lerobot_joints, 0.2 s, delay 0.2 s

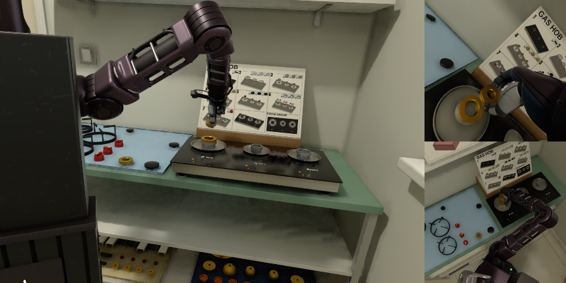R joints 38 139 -75 117 125 -10 -8, 246 -541 152, 12 -5 -99, 91 -40 13, 34, tips 13 15 104, 20 64 105, 5 61 105, -8 36 47, -18 35 43. Torso joints 624. Base. Camera -664 -162 417, 87 -37 -33, -37 -93 6
{"j1.pos": 37.8, "j2.pos": 138.8, "j3.pos": -75.4, "j4.pos": 117.1, "j5.pos": 124.5, "j6.pos": -10.1, "j7.pos": -8.3, "grip.pos": 43, "thumb_x.pos": 12.6, "thumb_y.pos": 15.2, "thumb_z.pos": 104.3, "index_x.pos": 19.9, "index_y.pos": 63.5, "index_z.pos": 105.1, "middle_x.pos": 5.1, "middle_y.pos": 60.8, "middle_z.pos": 104.8, "ring_x.pos": -8.1, "ring_y.pos": 35.9, "ring_z.pos": 46.9, "little_x.pos": -18.3, "little_y.pos": 34.8, "little_z.pos": 42.7, "t1.pos": 624.0, "forward.pos": 0.0, "left.pos": 0.0, "turn_left.pos": 0.0}

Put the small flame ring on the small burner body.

{"j1.pos": 53.0, "j2.pos": 134.3, "j3.pos": -82.5, "j4.pos": 97.8, "j5.pos": 129.8, "j6.pos": -29.6, "j7.pos": -23.4, "grip.pos": 24, "thumb_x.pos": 13.7, "thumb_y.pos": 30.1, "thumb_z.pos": 101.3, "index_x.pos": 18.9, "index_y.pos": 55.1, "index_z.pos": 103.5, "middle_x.pos": 5.1, "middle_y.pos": 54.6, "middle_z.pos": 103.0, "ring_x.pos": -8.2, "ring_y.pos": 36.0, "ring_z.pos": 46.7, "little_x.pos": -17.8, "little_y.pos": 34.0, "little_z.pos": 43.4, "t1.pos": 624.9, "forward.pos": 0.0, "left.pos": 0.0, "turn_left.pos": 0.0}
